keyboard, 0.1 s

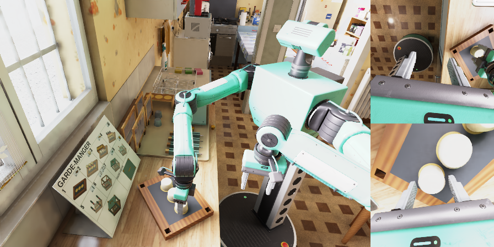R 20 777 578, 1 100 0, 24 -1 97, 63. L 235 539 466, 0 100 1, -97 0 24, 63. Base. Camera 837, 2 56 83, 100 -4 0

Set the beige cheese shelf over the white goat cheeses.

R> r2
